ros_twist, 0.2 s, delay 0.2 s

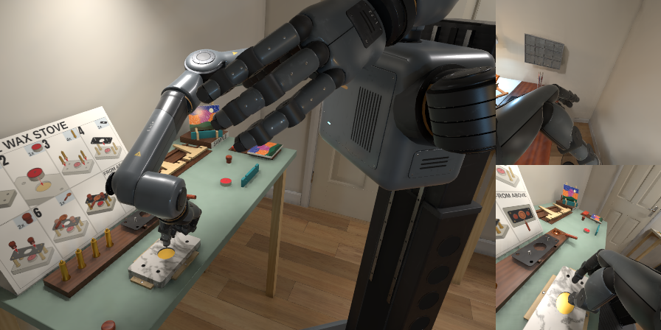R 491 -83 58, 22 -16 -96, -64 -76 -2, 10, tips 17 27 124, 25 63 126, 6 45 69, -13 41 62. L 427 264 484, 71 -34 -61, -47 -88 -5, 96, tips 17 13 122, 29 -106 123, 6 -107 125, -18 -107 121. Base. Camera 506 568 563, -25 -86 -45, -96 27 3

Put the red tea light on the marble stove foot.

right_twist: {linear: {x: -0.145, y: -0.219, z: 0.011}, angular: {x: 0.05, y: 0.13, z: 0.10}}
right_gripper: {position: 0.037}
right_thumb: {thumb_x: 0.000, thumb_y: 0.000, thumb_z: 0.000}
right_index: {index_x: 0.000, index_y: 0.000, index_z: 0.000}
right_middle: {middle_x: 0.000, middle_y: 0.000, middle_z: 0.000}
right_ring: {ring_x: 0.000, ring_y: 0.000, ring_z: 0.000}
left_twist: {linear: {x: 0.000, y: 0.000, z: 0.000}, angular: {x: 0.00, y: 0.00, z: 0.00}}
left_gripper: {position: 0.096}
left_thumb: {thumb_x: 0.000, thumb_y: 0.000, thumb_z: 0.000}
left_index: {index_x: 0.000, index_y: 0.000, index_z: 0.000}
left_middle: {middle_x: 0.000, middle_y: 0.000, middle_z: 0.000}
left_ring: {ring_x: 0.000, ring_y: 0.000, ring_z: 0.000}
cmd_vel: {linear: {x: 0.000, y: 0.000}, angular: {z: 0.00}}
